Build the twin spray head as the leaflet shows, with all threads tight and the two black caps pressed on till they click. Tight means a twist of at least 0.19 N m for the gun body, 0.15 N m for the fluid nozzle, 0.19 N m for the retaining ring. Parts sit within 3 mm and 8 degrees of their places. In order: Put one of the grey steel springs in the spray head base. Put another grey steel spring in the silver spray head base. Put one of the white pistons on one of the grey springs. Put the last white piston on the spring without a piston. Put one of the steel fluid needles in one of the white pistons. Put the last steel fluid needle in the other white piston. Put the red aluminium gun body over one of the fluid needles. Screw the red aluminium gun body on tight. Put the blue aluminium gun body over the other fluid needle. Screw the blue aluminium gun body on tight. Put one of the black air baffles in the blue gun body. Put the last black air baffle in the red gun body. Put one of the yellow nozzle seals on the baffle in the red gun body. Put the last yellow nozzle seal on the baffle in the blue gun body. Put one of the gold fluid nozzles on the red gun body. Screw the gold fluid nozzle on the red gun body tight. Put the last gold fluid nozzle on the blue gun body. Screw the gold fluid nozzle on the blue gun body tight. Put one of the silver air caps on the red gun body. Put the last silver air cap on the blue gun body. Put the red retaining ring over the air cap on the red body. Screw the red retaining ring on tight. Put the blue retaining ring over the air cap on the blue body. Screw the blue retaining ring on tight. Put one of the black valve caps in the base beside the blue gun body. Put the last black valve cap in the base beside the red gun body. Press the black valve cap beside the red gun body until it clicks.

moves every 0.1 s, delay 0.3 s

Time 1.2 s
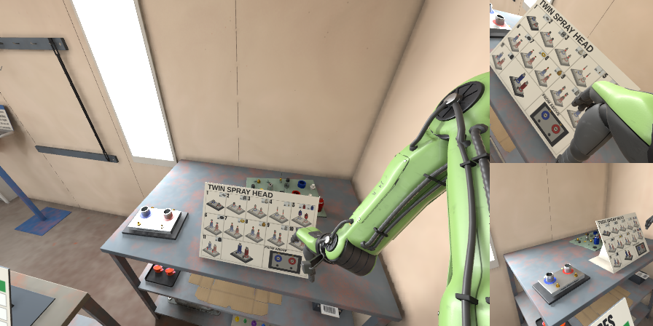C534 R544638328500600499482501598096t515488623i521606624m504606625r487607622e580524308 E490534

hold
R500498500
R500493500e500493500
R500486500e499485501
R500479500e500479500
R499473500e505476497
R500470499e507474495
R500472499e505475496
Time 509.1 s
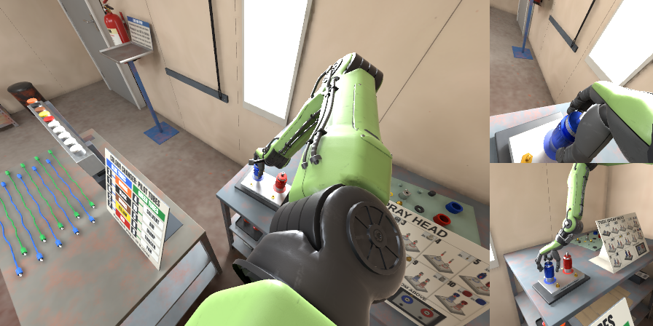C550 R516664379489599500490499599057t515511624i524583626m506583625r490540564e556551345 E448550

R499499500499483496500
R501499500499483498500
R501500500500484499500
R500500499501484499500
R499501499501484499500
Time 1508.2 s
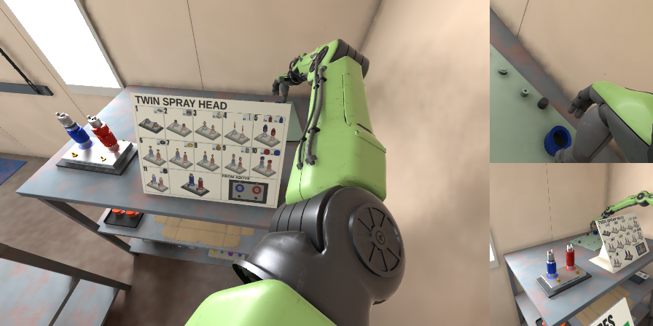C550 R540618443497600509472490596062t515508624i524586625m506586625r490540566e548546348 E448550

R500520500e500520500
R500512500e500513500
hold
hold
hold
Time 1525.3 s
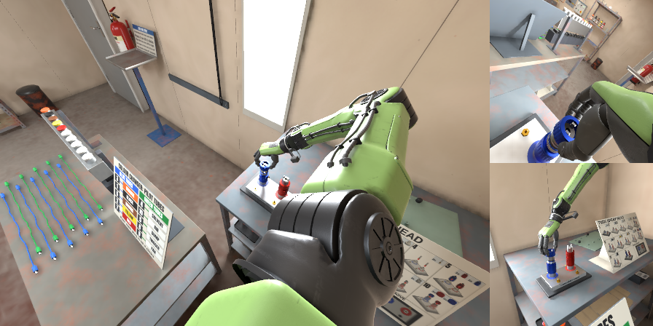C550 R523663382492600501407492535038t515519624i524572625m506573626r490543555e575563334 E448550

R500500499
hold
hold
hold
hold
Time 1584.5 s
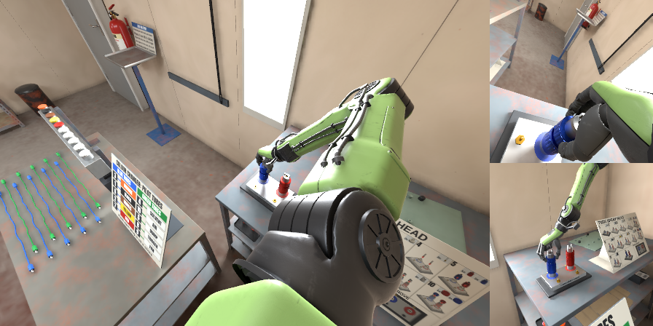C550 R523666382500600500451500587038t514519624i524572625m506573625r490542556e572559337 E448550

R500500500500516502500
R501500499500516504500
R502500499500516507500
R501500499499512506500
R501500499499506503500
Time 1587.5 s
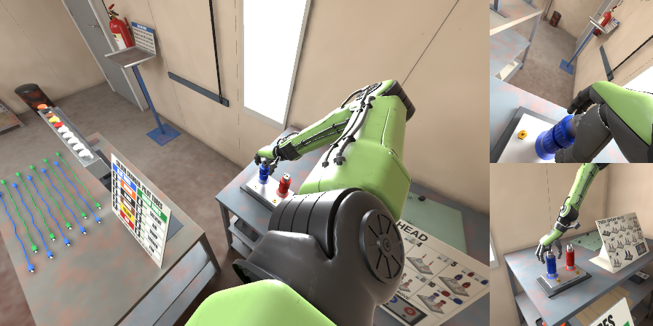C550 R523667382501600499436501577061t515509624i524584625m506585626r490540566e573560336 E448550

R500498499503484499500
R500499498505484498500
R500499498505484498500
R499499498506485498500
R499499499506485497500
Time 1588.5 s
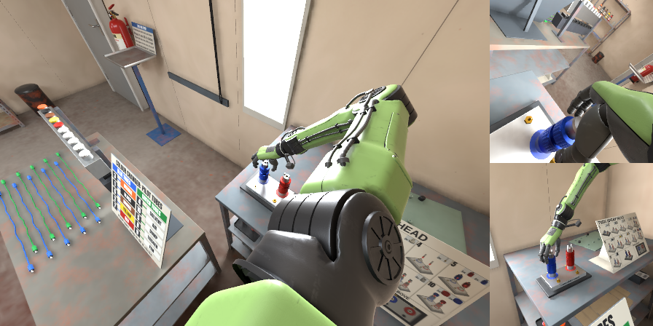C550 R523666382503599512406499533061t515509624i524584625m506585626r490540566e575562335 E448550

Rt500506500i500495500m500495500
hold
Rt500506500i500495500m500495500
Rt500504500i500495500m500495500
Rt500504500i500495500m500494500
Rt500504500i500495500m500494500
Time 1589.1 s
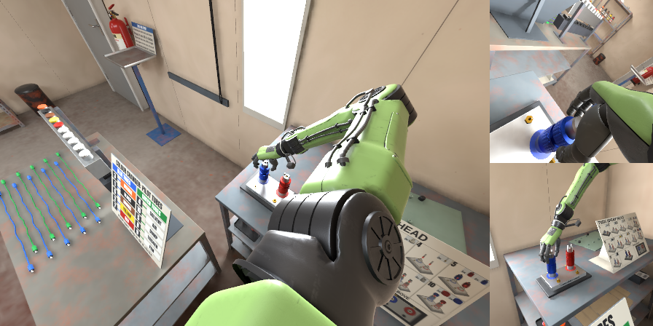C550 R523666382503599512405499533052t515513624i524580625m506581626r490540566e574562335 E448550

Rt500504500i500495500m500494500
Rt500503500i500495500m500499499
Rt499500500i500499500m500498499
Rt500505500i499498500m500496499r500500499
Rt500509499i499496499m500494499r500500497
Rt501511498i499495498m500494498
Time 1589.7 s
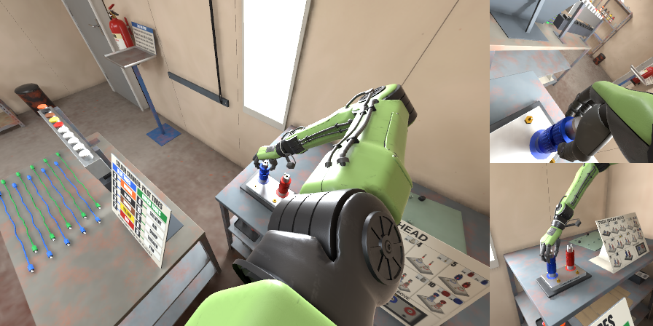C550 R523666382503599512405499533041t515518624i524573626m506574625r490540566e575562335 E448550

Ri499495499m500494498r500500497
Rt501512498i499493499m500492498r500500497
R500500500499504500500r500500497
R500501500496510501500r500500497
R500501501495514502500
R501501501494516503500r500501497
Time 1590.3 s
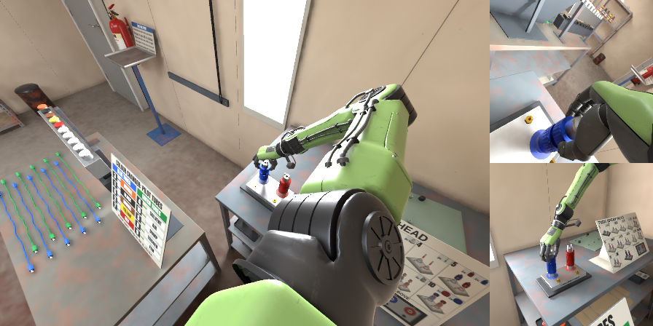C550 R523666382503599512405499533038t515520624i524573625m507574625r490540562e575562335 E448550

R501502501494516503500
R501502501495516502500
R501502501496516501500i500494499r500501499
R501503500497517501500
R501503500499516500500
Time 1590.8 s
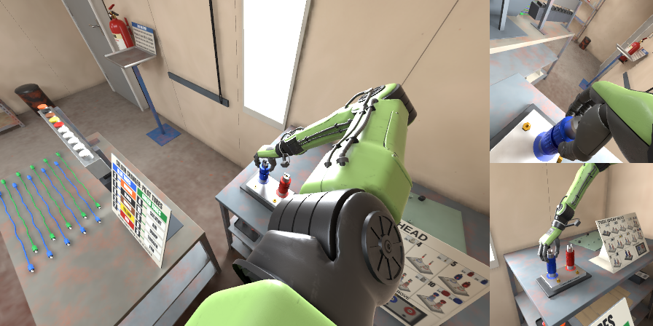C550 R523666382501600502417500556038t515519624i524572625m507573625r490541557e574561335 E448550

R500503499501516498500i499495499m499493499r500501499
R500502499502516498500
R501501499501516499500
R501501500500516501500
R501500500499516502500
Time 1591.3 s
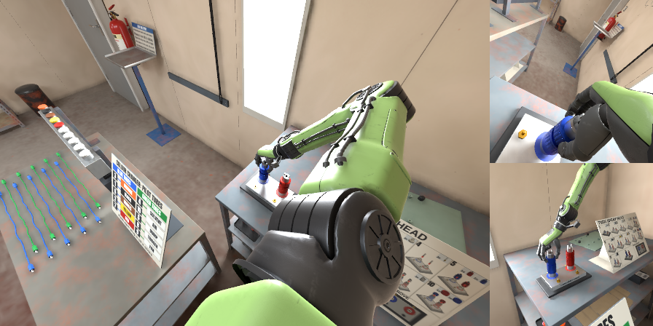C550 R523667383501600500436501577038t515519624i524571625m506573625r490542556e573560336 E448550

R501499500499517502500
R501499500498517500500
R500500500499516499500
R500500500500516501500
R501500499500516504500
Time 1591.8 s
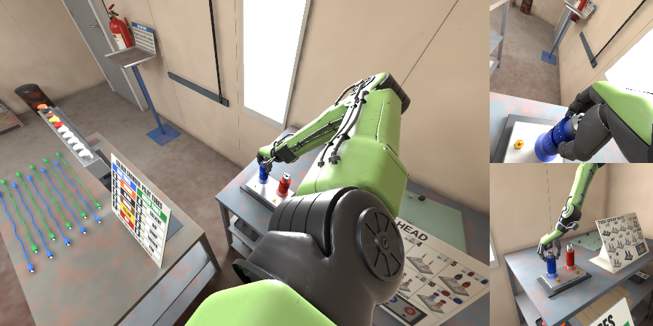C550 R523666382499600499461500592038t515519624i524572625m506573626r490543556e570558338 E448550

R502500499500516507500
R502500500499512507500
R501500499499506504500
R500500499500502501500t501506499i500497499m500497499
Rt499500500i500501500m500500501
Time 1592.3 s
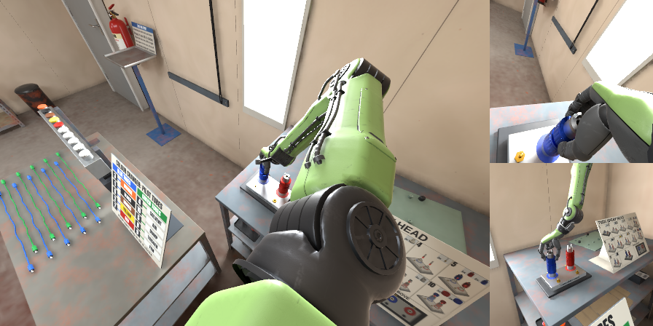C550 R523666382493600499489500599038t515519624i524572625m506573626r490543556e560553343 E448550

Rt500498500i500501500m500501500
Rt500497500i500503500m500502500
Rt500496500i500504500m500503499
Rt500493500i500508500m500508499r500499502
Rt500492500i500509500m500510500r500499505
Rm500507500r500498507
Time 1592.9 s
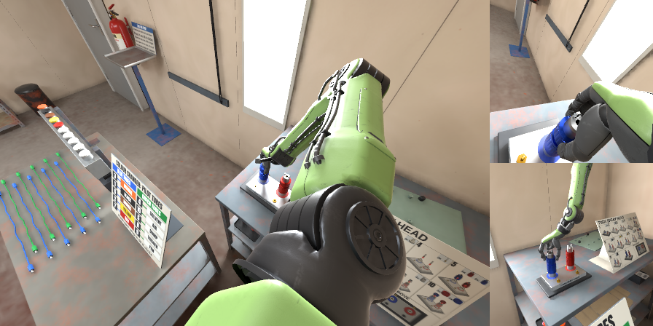C550 R523666382491600499492500600041t515518624i524574625m506575626r490543556e560553344 E448550

Rt500497500r500498506
Rr500499505
R500500500500496498500
R499500500501490494500
R499500500501486493500r500500501
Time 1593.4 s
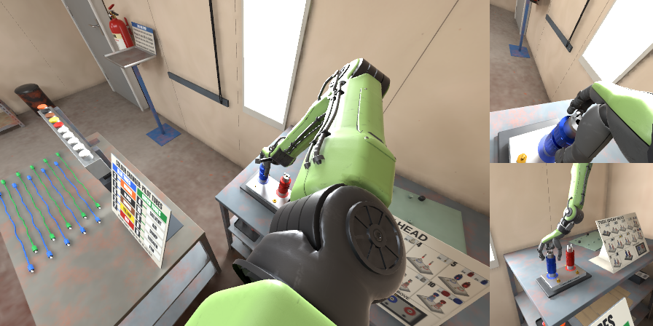C550 R523666382491600499492500600061t515509624i524584625m506585625r490540563e560553344 E448550

R498500499500484494500
R500500499500484497500
R501500499500484500500
R501501499501484501500
R500501499501484499500
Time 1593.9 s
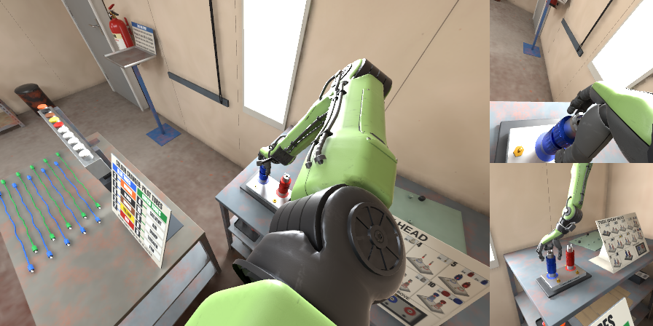C550 R523666382499600499474501597061t515508624i524584625m506585625r490540566e562553343 E448550

R499502500501484498500
R498502500501484499500
R499501501499484500500
R500500501498484502500
R501499500498484502500
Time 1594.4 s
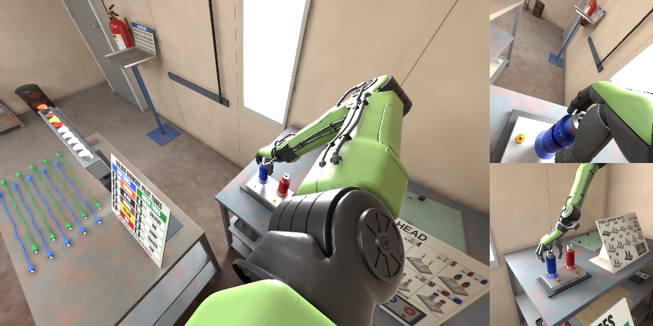C550 R523667382502600500448501585061t515508624i524584625m506585625r490540566e571559337 E448550

R501499499500485502500
R500498500502485500500
R500498499504485499500
R500498499505484498500
R500499498505484498500
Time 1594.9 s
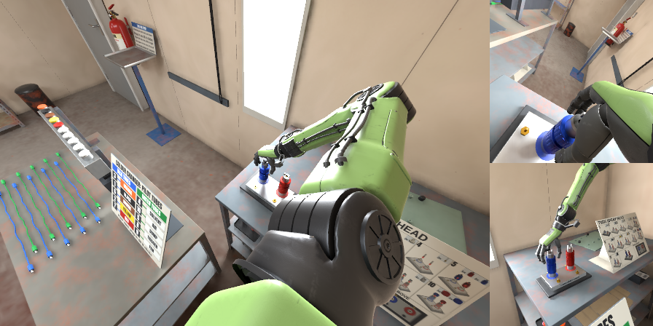C550 R523667382500600499426501567061t515508624i524584625m506585625r490540566e574561335 E448550

R500499499505484497500
R499499499505484497500
R499499499504488498500
R500500499502494499500
R500500499501498500500
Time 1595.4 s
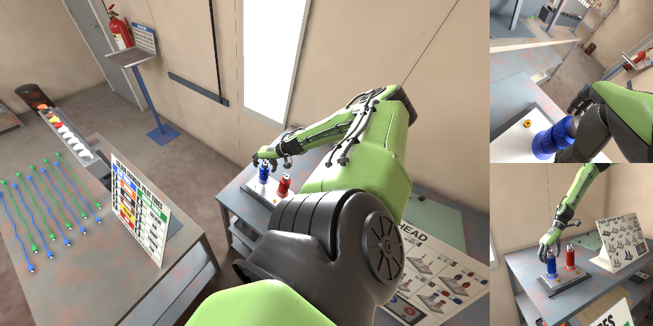C550 R523666382502600507410499543061t515508624i524584625m506585625r490540566e574562335 E448550

hold
R500500500
hold
hold
Rt500505500i499496500m500496500
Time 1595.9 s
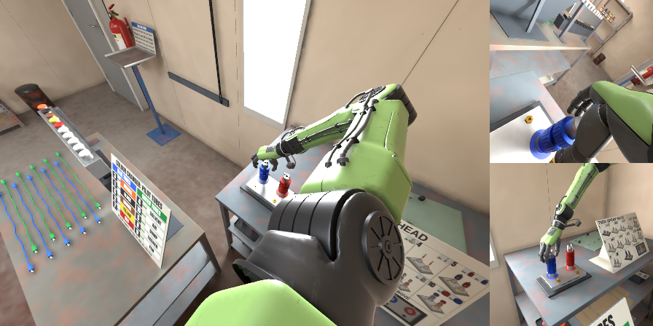C550 R523666382503599512405499532061t515508624i524584625m506585625r490540566e574562335 E448550

Ri499495500m500495500
Rt500505500i500495500m500495500
Rt500504500i500495500m500495500
Rt500504500i500495500m500495500
Rt500504500i500495500m500495500
Rt500504500i500495500m500495500
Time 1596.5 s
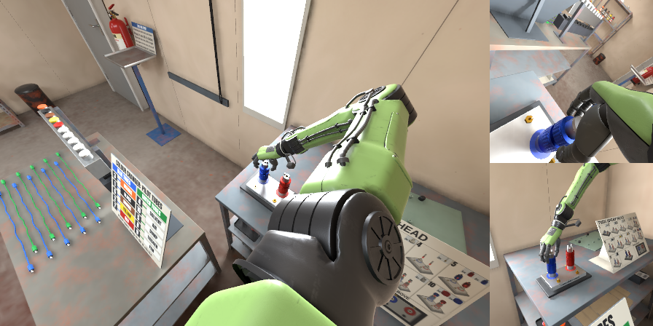C550 R523666382503599512405499533051t515513624i524579625m506580625r490540566e574562335 E448550

Rt500504500i500495500m500495500
Rt500504500i500499500m500499500
Rt500501500i500499500m500499500
Rt500506499i500497499m500497499r500500499
Rt500510498i499494499m500494498r500500497
Rt501511498m500493498
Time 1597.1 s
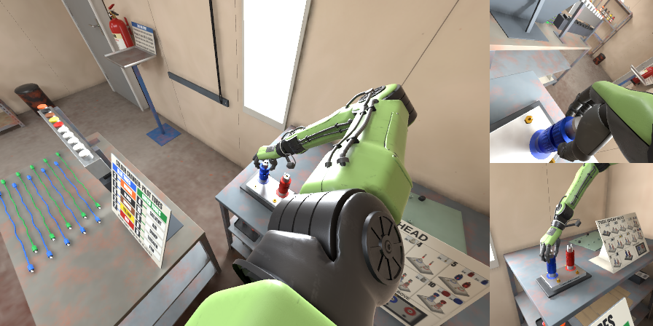C550 R523666382503599512405499533041t515518625i524573626m506575626r490540566e574562335 E448550

Rt501511498i499493499m500492498r500500497
R500499500500501500500m500493498r500500497
R500500500498507501500
R500500501495513502500r500500497
R500500501494515502500
R500501501494516502500r500501497
R500501501495516502500
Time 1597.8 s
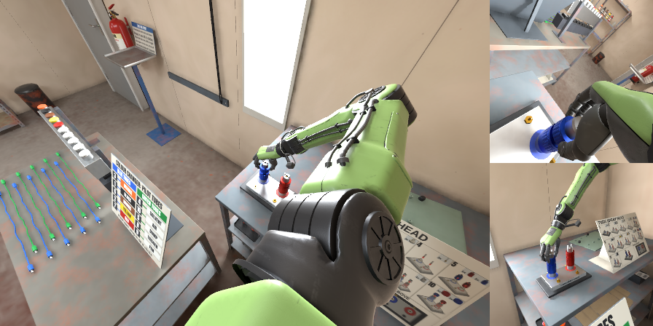C550 R523666382503599510407499536038t515519624i524572625m506573625r490540561e575562335 E448550

R500501501496516502500
R501502500497516502500r500501499
R501503500498516501500
R500503500500516499500
R500503499501516497500t502512498r500501499
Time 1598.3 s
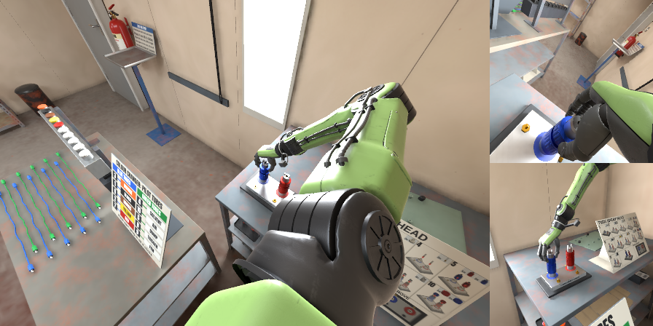C550 R523666382501600500420500560038t515519624i524572625m506573625r490541557e574561335 E448550

R500502499501516498500
R501501499501516500500
R501500499500516502500
R502499499499516502500
R502499499498516500500
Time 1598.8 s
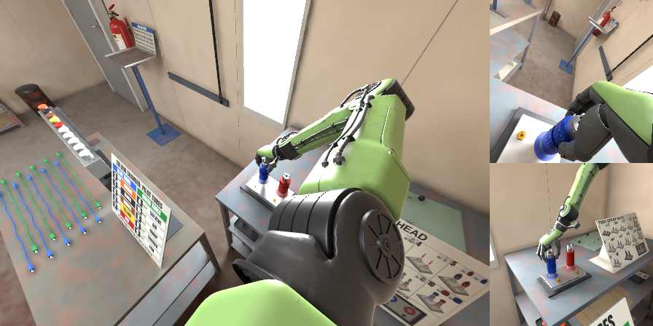C550 R523667383502600500441501581038t514519624i524571625m506573625r490543556e572560337 E448550

R501500499499516499500
R500500499500516500500
R500500499500516503500
R501500499500516506500
R501500499500515508500
